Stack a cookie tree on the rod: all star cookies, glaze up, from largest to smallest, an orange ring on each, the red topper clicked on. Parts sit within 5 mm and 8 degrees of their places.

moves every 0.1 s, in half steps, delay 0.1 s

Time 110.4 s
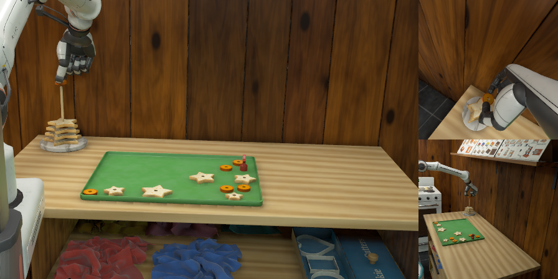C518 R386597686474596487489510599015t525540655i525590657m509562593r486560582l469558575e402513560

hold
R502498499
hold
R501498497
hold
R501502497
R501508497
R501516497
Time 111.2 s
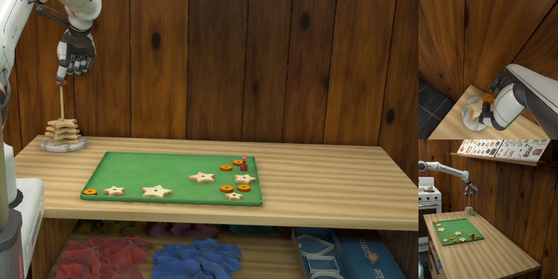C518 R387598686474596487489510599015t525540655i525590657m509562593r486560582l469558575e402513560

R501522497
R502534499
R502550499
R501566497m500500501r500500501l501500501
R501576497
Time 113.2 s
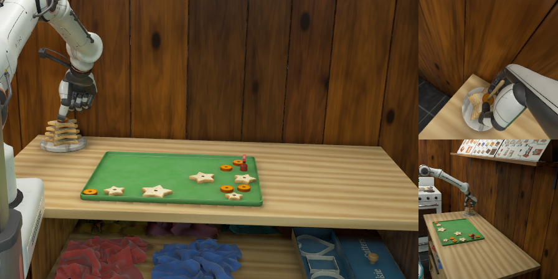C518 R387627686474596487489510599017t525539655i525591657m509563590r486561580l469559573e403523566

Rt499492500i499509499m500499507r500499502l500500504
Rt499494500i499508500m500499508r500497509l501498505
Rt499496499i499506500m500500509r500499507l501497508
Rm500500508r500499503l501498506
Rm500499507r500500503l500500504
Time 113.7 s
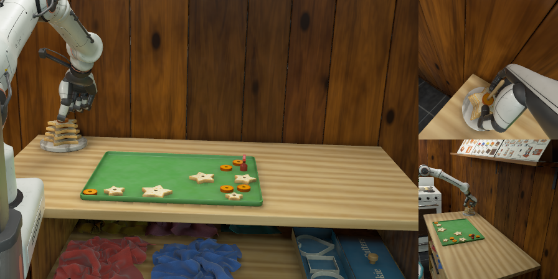C518 R387627686474596487489510599029t524532655i524601657m509563599r486559588l469556580e403523566

Rl500500503
R503490498
R509480499r499500503
R519472500l501499501
R533470500r500499502
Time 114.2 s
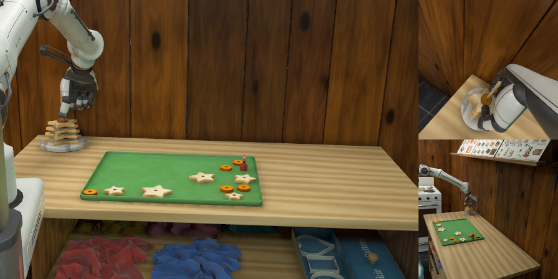C518 R388625686474596487489510599028t524532654i523601657m509561605r486558591l469556584e403522566

R549476491500498500500r500499502l501500501
R556488472502494499500m500500501
R561498447502488499500
R569504429502484499500
R571508418501484497500
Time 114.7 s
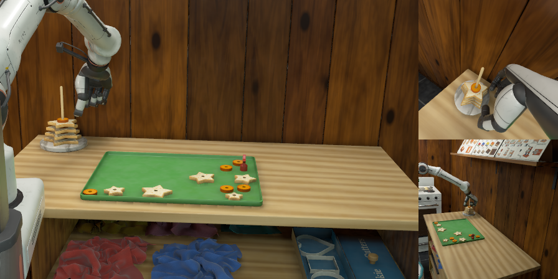C518 R402622679476596487483509598028t524532654i523601657m509561606r486557594l470556585e409517562

R572510412501482497500
R569512410502482499500
R569514410502480499500
R568514408501480497500
R568514408499480498500
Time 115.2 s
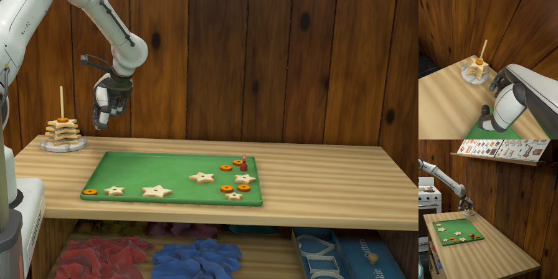C518 R422625656481597488467505594028t524532654i523601657m509561606r486557594l470556585e418507552

R566516406500480500500
R569516407502480499500
R566516409502482499500
R566516409500482500500
R567518404499480498500
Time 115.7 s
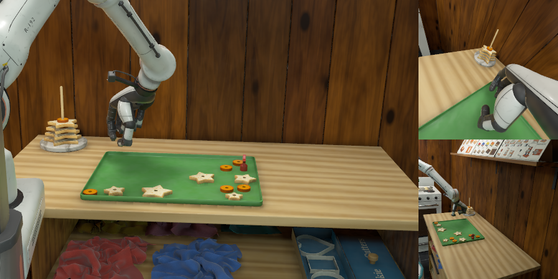C518 R440629631484598489452502588029t524532654i523601657m509561606r486557594l470556585e427503543

R565516407499480498500
R566518406500482500500
R565520412500482500500
R562522414500484500500
R555520426500486500500
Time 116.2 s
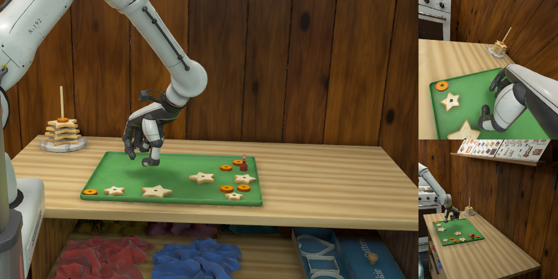C518 R458634607487599489438500578029t524532654i523601657m509561606r486557594l470556585e437502535

R549522431499488498500
R544524439497490499500
R536524452497492499500
R526522467
R512516481497498499500
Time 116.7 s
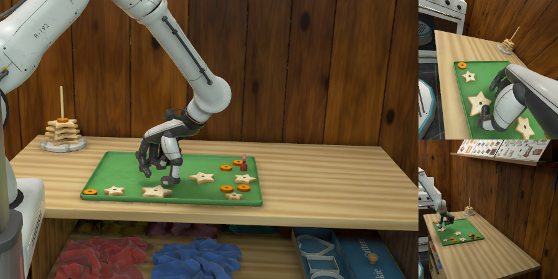C518 R471640592488599490431499572029t524532654i523601657m509561606r486557594l470556585e446506530

R504506491
hold
hold
hold
hold
hold
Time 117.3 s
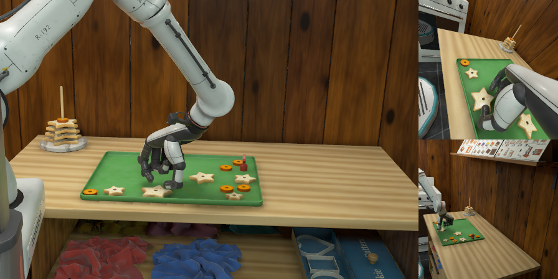C518 R472642590488599488431500572029t524532654i523601657m509561606r486557594l470556585e448507530

R497500499
hold
R497498499
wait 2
R500506500t499499503i499502503
R503514501t496497507i499504507
R503520501i499503506
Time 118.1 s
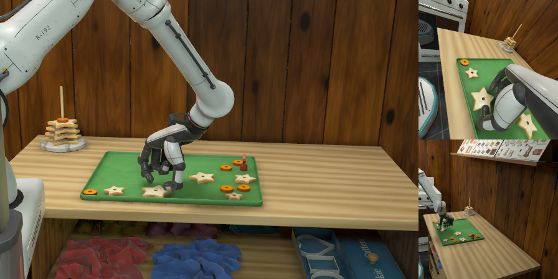C518 R472643590488599488431500572030t523531656i523603659m509561606r486557594l470556585e448507530

R500518500
R497516499t499500501
R498514497502498499500
R498516497t499500501
Rt501499501i499501500
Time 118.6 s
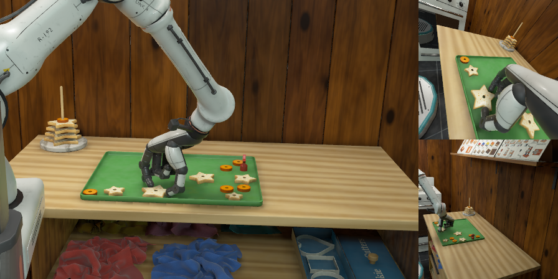C518 R472646591489599489430500572033t520529660i522605663m509561606r486557594l470556585e449509532

Rt501499502
Rt502498502i499501501
Rt502501498i501497495
R495514496t502504495i501495494
R495512496
Rt501502499i501496499
Rt499499503i500498500m500500499r500500499l500500499
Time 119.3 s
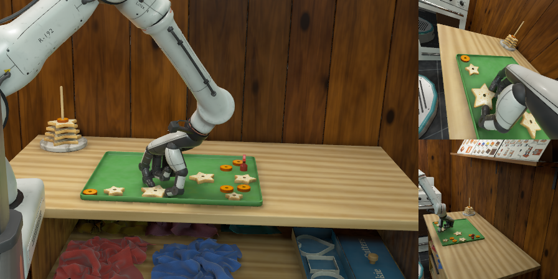C518 R472647590489599488430500572027t523533655i523601657m509561606r486557594l470556585e450510532

Rt499503503i500496500m500500496r500500496l500500496
Rt500507501i501494498m500499495l501500496
Ri501494498m500500495r500500496l501501496
R497502499t500508496i501492497m500500495r500500496l501501496
R496494498m500500495r500501496
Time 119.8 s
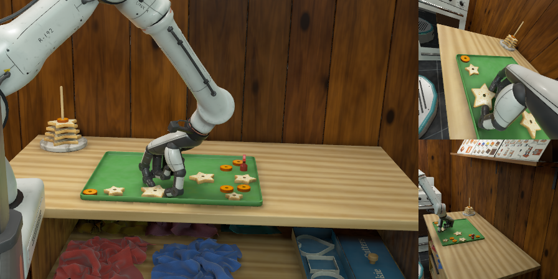C518 R472647590489599489430500572026t523533657i523599657m509561601r486557589l470556581e450510532

R496484498t500508496m500500496r500501496l501501497
R499470498m500500496r500501496l500501497
R497462499m500500496r500501496l500501497
R493460507500502500500m500500496r500501496l500501497
R483462518500506500500
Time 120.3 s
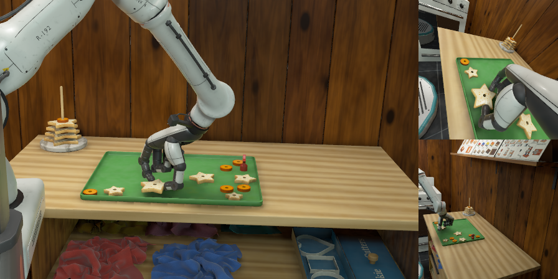C518 R472642590489599489430500572026t523533655i523599657m509561593r486558583l469558575e448507530

R467458535500510500500m500502498r499502498l500501498
R452456551500512500500
R440452566500514500500
R434450575502516499500t501507498m500501499r500501499
R432452576502518499500
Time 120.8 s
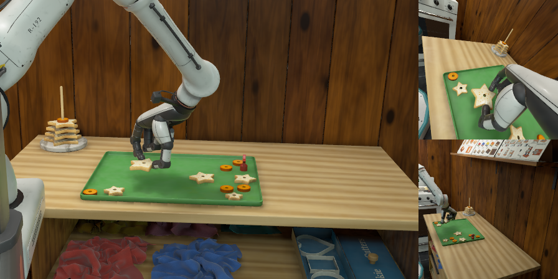C518 R462630602488599490437500578027t523533655i523599657m509563590r485560580l469559573e439500530

R433454577502520499500
R431454579503520498500
R430454580503518498500
R428454578504518500500
R430456580504520500500
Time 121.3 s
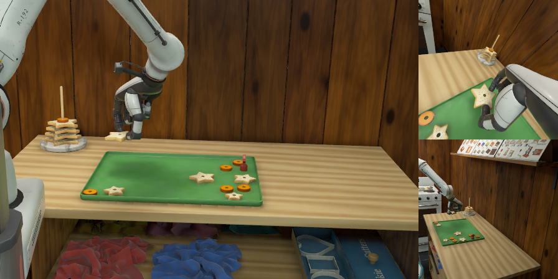C518 R444618623488599491452502588027t523533655i523599657m509564589r486561579l469559572e425494532

R430456580503520498500
R431456579503518498500
R431458579503518498500
R432460580503518498500
R431462581503518498500
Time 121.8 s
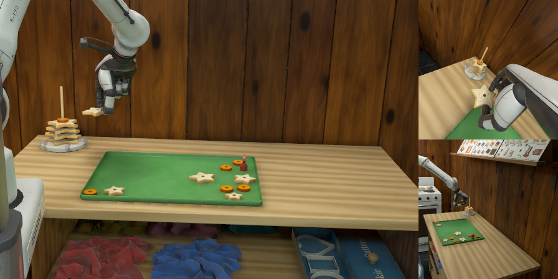C518 R425607645488599494468502595027t523533655i523599657m509564589r486561579l469559572e415492535

R431464581503516498500
R427464583504516500500
R427468583504516500500
R431474581503514498500
R429480582502512499500
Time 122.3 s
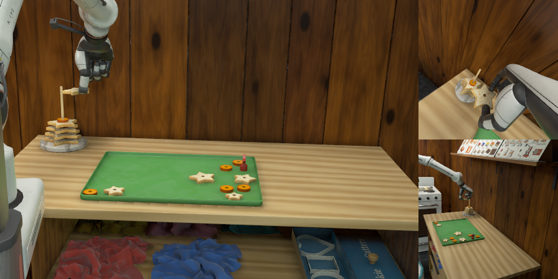C518 R406598668488599496483502598027t523533655i523599657m509564589r486561579l469559572e406496543

R439490572
R452498559503504498500
R468502539
R482502523
R493500511
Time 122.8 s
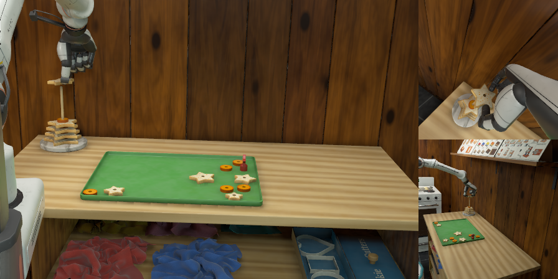C518 R391597685489599496489503599027t523533655i523599657m509564589r486561579l469559572e400506555

R498500501503500501500
hold
hold
hold
hold
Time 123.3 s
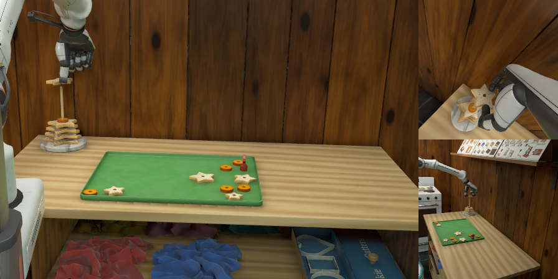C518 R390597687489599497489501599027t523533655i523599657m509564589r486561579l469559572e400507555

hold
hold
R503498498
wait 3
R502500496
R503504498
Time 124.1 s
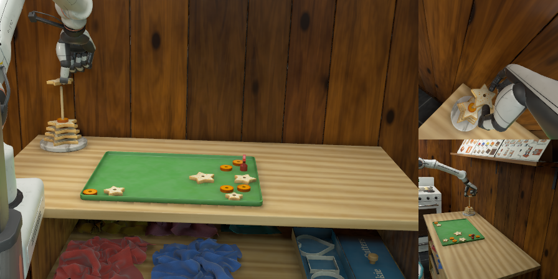C518 R390597687489599497489501599027t523533655i523599657m509564589r486561579l469559572e400507555

R504508500
R503512498
R501516497
R501522497
R501536497
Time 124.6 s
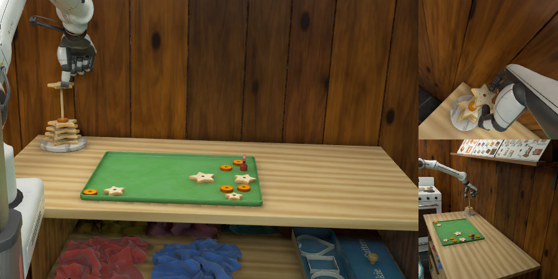C518 R391601687489599497489501599027t523533655i523599657m509564589r486561579l469559572e400508556

R502552499
R502568499
R501572497
R501568497
R500562500
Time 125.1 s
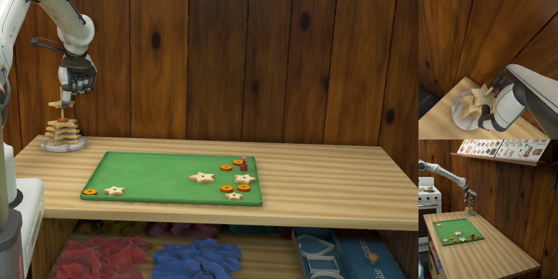C518 R391617687489599497489502599027t523533655i523599657m509564589r486561579l469559572e401512560

R501544497
R501524497
R502508499
hold
hold
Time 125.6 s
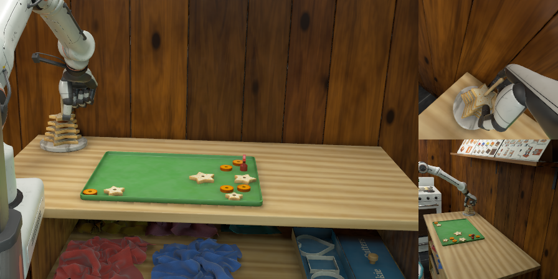C518 R391626687489599497489502599027t523533655i524599656m509564589r486561579l469559572e401516562

hold
Rt500504499i501496498
Rt499500500i500499500
Rt500499500i500501500
Rt500499500i500502500
Rt500498501i500502501
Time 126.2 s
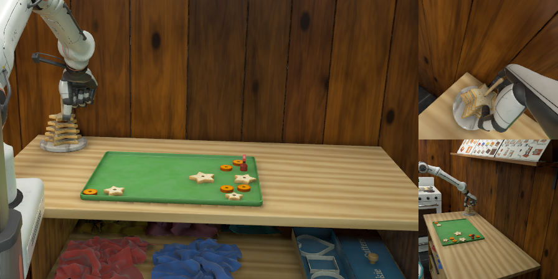C518 R391626687489599497489501599029t523531655i524599657m509564589r486561579l469559572e401516562

Rt498497503i499503503
Rt498497506i498504507m500499506r500500504l501498504
Rt497499505i499503505m500499508r500498505l500498504
Rm500500508r500497510l501497508
Rm500500508
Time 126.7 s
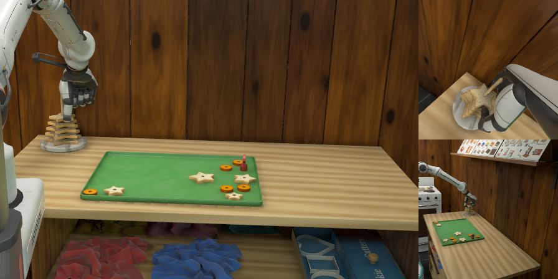C518 R391626687489599497489501599035t521527661i522605663m509563594r486560583l469557576e401517562

R501492497m500499507r500500505l501500504
R503480498t502500500m500499506r500500503l501500502
R505460497r500500503l500500503
R506436499
R506416499r500499502l500500502
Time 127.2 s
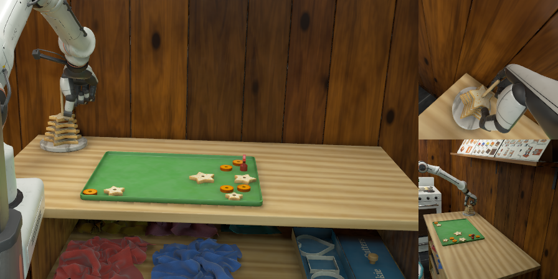C518 R392622687489599497489501599034t521528662i522605663m509562605r486558592l470556583e401515561

R506398499
R508392497
R508388497
R515400493498502501500
R528416485497506502500
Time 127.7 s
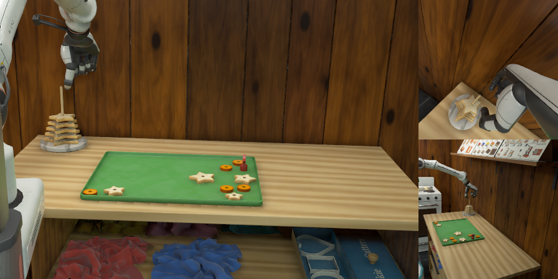C518 R393596687489599498489501599034t522528662i522605663m509562605r486557594l469556585e401507555

R550438474494510506500
R570464461494516509500
R586490453493520511500
R592506452493520511500
R597518451492520510500
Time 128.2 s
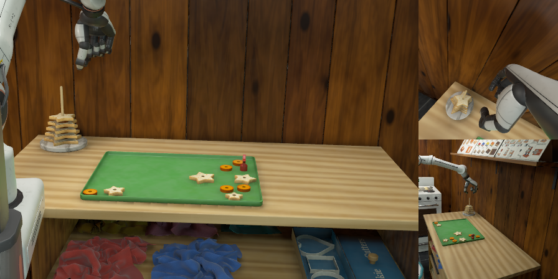C518 R408582679482598496501504600034t522528662i522605663m509562605r486557594l469556585e406500547

R597526451494520509500
R597530451495520510500
R593532453495520510500
R596536454495520510500
R593536456496520509500
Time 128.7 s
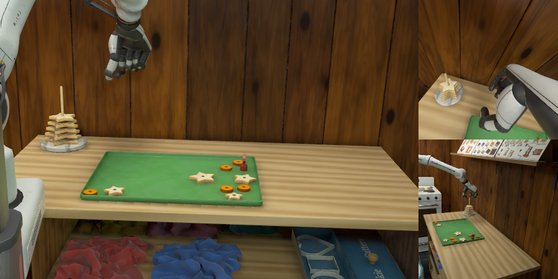C518 R434589667471596496520510598034t522528662i522605663m509562605r486557594l469556585e416497542

R595538455496520509500
R594540455496520509500
R593542453496520509500
R592540454498520508500
R593540456498520508500
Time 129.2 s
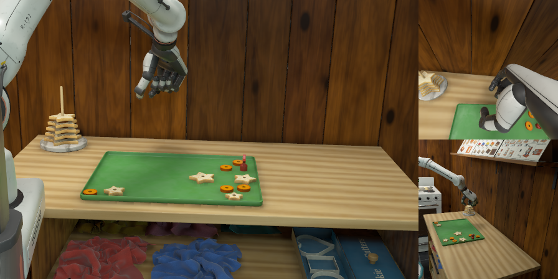C518 R459600655461592499536516592034t522528662i522605663m509562605r486557594l469556585e426500539

R593540456498520508500
R589542458498520508500
R591542457501520509500
R590542455501518509500
R590542455500518507500
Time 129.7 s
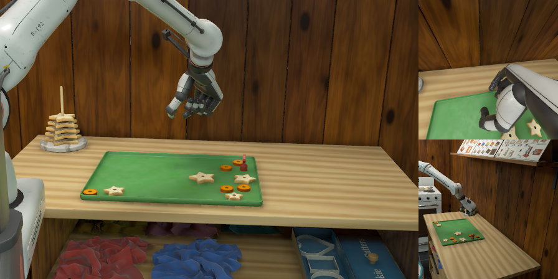C518 R484611644453588506551521583034t522528662i522605663m509562605r486557594l469556585e439506538

R582540461500518507500
R570538465501514506500
R565536469500512504500
R557534471501512502500
R546530476501508502500
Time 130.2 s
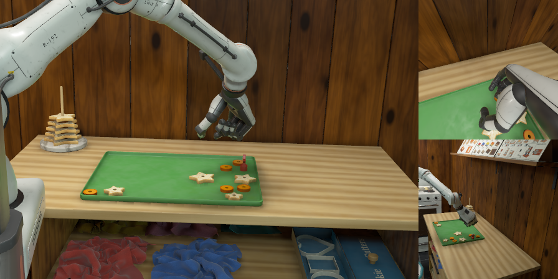C518 R505622635447584513560526576034t522528662i522605663m509562605r486557594l469556585e451516537

R532524483
R516514492
R505504497
hold
hold
